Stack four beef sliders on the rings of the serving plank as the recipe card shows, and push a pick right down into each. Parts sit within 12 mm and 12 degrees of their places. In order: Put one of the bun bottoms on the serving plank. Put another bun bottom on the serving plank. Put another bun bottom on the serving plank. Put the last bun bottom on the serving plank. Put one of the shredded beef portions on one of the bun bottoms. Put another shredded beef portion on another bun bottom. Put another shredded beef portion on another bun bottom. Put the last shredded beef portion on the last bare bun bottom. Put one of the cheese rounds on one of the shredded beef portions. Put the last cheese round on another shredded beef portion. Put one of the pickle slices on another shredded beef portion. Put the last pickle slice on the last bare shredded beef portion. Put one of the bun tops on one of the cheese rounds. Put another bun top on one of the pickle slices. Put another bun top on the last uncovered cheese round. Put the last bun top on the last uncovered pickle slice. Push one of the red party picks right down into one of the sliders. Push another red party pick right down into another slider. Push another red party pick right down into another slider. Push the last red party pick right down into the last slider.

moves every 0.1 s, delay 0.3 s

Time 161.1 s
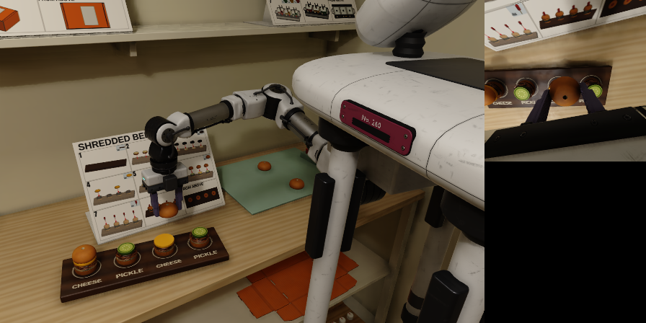C527 R450646454501600500585500553054e524581505

R471510479
R483511488
R492508495
hold
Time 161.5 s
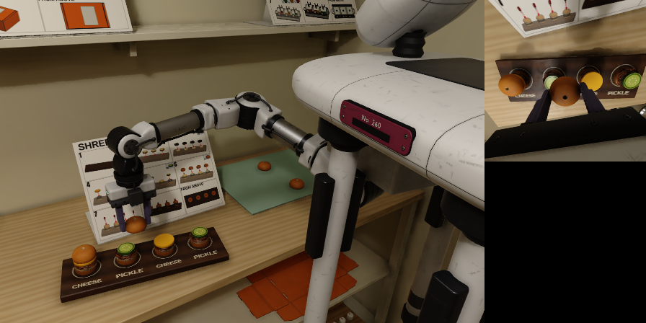C527 R432648439501600500585500553054e505585491

R500500500500500500500
hold
R500501500
R500506500
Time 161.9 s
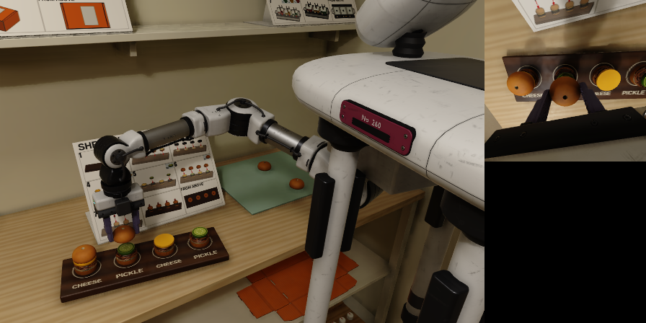C527 R427651436500600500585500553054e501587487

R500512501
R500514501
R500513500
R500511500
R500508500
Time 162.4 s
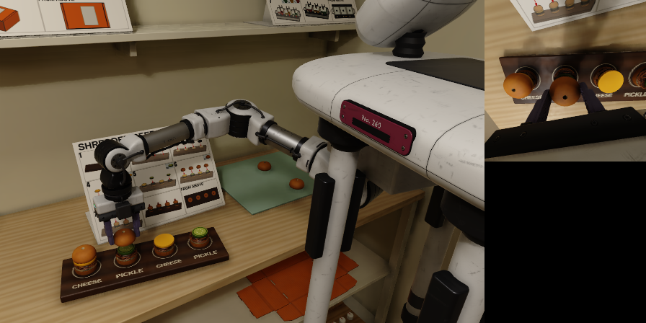C527 R427654436500600500585500553054e501588487

R500505500
R500504500500500500515
hold
hold
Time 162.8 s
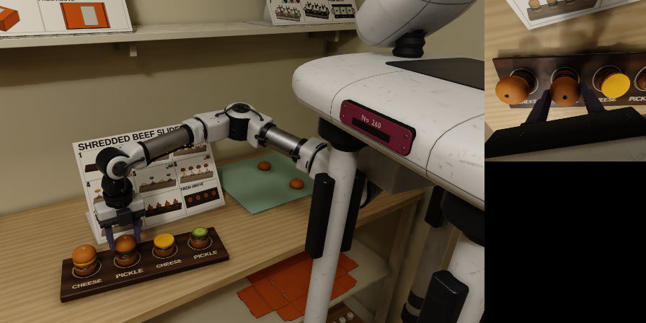C527 R427659436500600500585500553054e501591488

hold
hold
hold
R501492500
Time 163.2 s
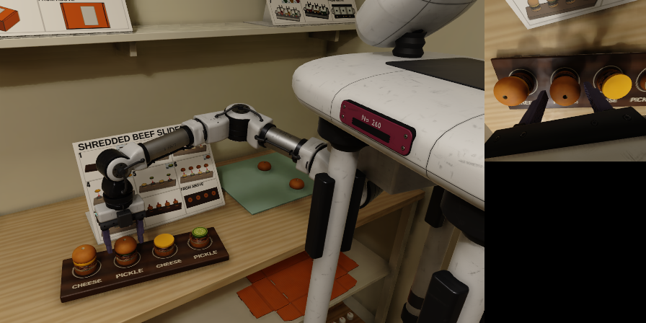C527 R427659436500600500585500553069e501591488

R502483502
R506478506
R512478511e513484509
R519482518
R525486523
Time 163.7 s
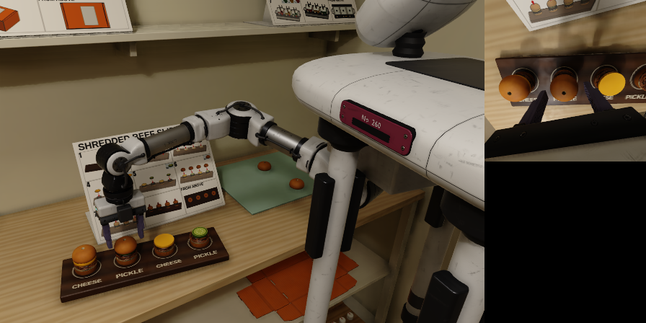C527 R428654437500600500585500553069e501589488

R531490529
R536493534
R538497536500501499500
R539499537
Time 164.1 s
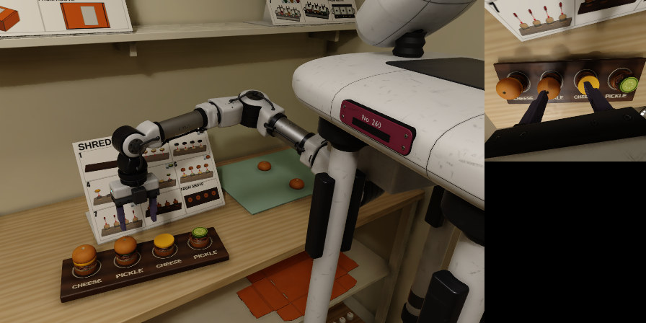C527 R437647445500600500585500553069e510583495

R539500538500501500500
R539500538500501500500
R538500539
R537500540500501499500
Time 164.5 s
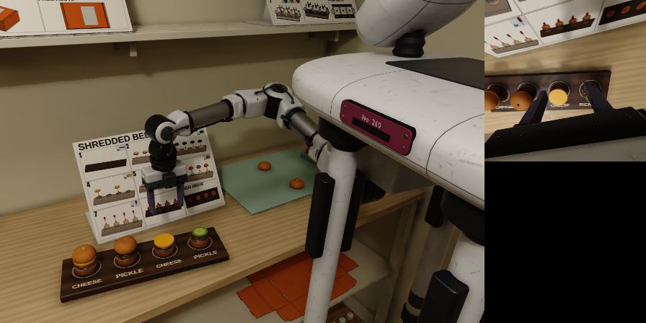C527 R453646462500600500586500552069e528581507

R536500540
R536500541500501499504
R535500542
R534500542500501500500
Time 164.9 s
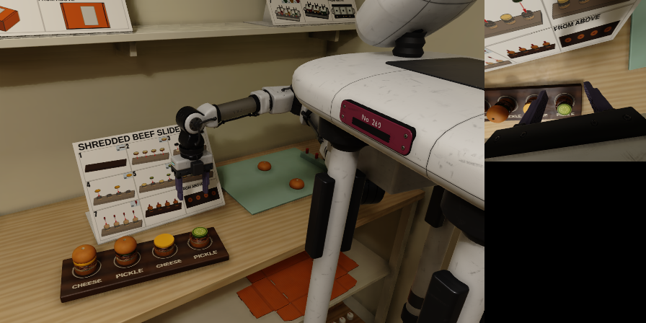C527 R469646479500600500586500550069e549581515

R534500543
R533500544501501500500
R532501544e535501495
R531501544500501499500
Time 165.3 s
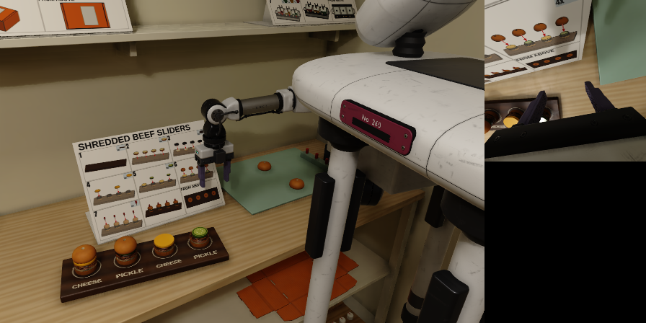C527 R484646498500600499587501550073e570583518

R531500545500501499500
R530500546501501500503
R529500547501501500500
R528500547
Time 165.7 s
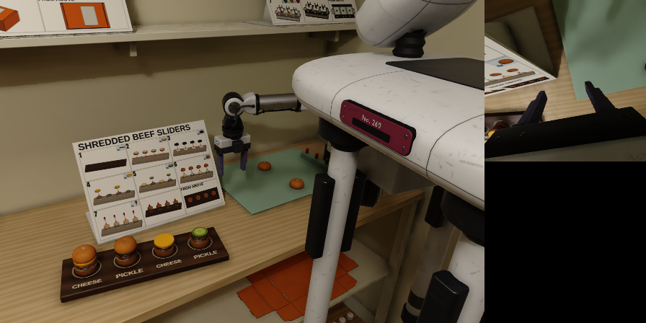C527 R497646518500600499587500548073e586584517

R527500547500501499500
R527500547500501500497
R526501547501501500500
R525503547
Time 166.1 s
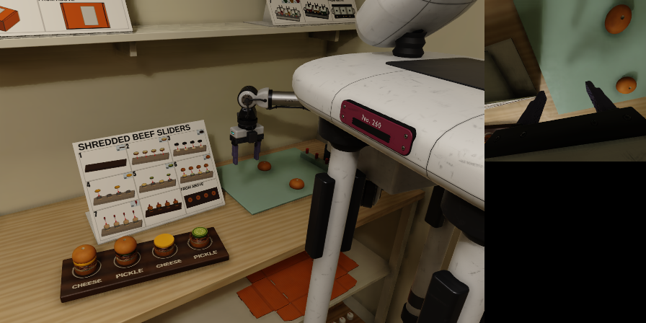C527 R509646539500600499588500548076e596587515

R522506543501501499506
R520509539
R517513533
R514516527
